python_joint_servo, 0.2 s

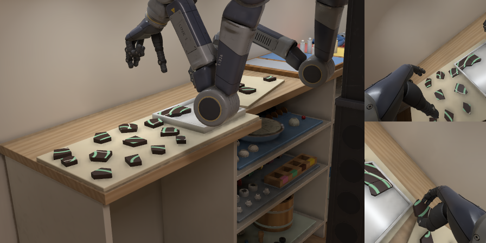R joints 6 15 -15 98 7 -73 -5, 516 -124 87, 3 1 -100, 96 27 3, 39, tips 15 20 124, 24 74 126, 7 74 126, -10 42 56, -21 41 51. L joints 26 21 -13 132 13 -115 -3, 398 248 233, 0 0 -100, -100 0 0, 96, tips 15 12 123, 23 -106 124, 6 -106 125, -10 -40 66, -21 -39 60. Torso joints 695. Base. Camera -543 1140 532, 64 -69 -34, -74 -67 -4
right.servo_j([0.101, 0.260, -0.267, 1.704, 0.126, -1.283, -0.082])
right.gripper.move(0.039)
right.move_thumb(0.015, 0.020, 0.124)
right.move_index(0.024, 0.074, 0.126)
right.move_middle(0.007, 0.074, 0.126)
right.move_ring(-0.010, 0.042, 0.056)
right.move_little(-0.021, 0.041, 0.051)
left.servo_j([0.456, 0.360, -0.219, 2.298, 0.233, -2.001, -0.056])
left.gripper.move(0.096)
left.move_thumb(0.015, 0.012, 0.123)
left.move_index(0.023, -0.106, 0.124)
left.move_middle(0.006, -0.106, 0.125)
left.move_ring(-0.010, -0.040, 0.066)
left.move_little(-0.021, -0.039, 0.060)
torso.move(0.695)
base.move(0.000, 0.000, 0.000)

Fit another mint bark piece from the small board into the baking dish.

right.servo_j([0.119, 0.282, -0.271, 1.694, 0.230, -1.309, -0.225])
right.gripper.move(0.024)
right.move_thumb(0.016, 0.028, 0.123)
right.move_index(0.023, 0.070, 0.125)
right.move_middle(0.007, 0.070, 0.125)
right.move_ring(-0.010, 0.043, 0.056)
left.move_ring(-0.010, -0.040, 0.067)
left.move_little(-0.020, -0.039, 0.060)
